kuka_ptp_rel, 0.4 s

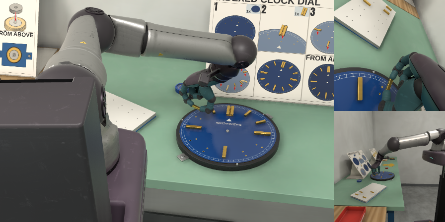R joints -4 99 -76 78 125 97 -128, 549 -211 45, 0 0 -100, 64 76 0, 13, tips 18 27 107, 17 66 108, 7 44 63, -10 42 56, -22 42 51. Torso joints 835. Base. Camera -539 -171 812, 82 3 -58, 2 -100 -2

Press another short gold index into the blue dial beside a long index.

PTP_REL {A1 0.99, A2 1.18, A3 1.24, A4 -1.78, A5 0.32, A6 -1.41, A7 -0.66}
GRIP(0.0)
